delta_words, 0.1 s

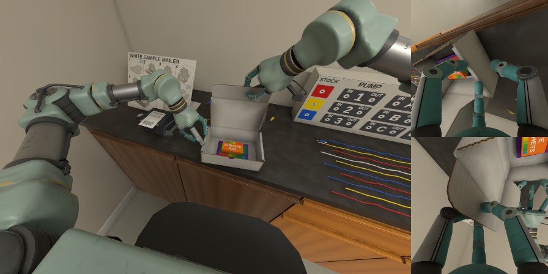R 149 225 431, -31 75 58, -89 -1 -46, 0, tips 0 -7 145, 8 5 146, -6 1 146. L -23 406 387, 43 90 -8, -88 44 16, 46, tips 0 30 147, 26 -17 146, -26 -17 146. Base. Head 13 46. Camera 486, 0 72 70, 100 0 0

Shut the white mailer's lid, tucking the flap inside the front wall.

R left 1 down 4 tipaway 5 tipright 1 open 38t500527480i466481469m534483466 L right 1 down 10 tipleft 1 close 2i500503502m500502501 B500500500
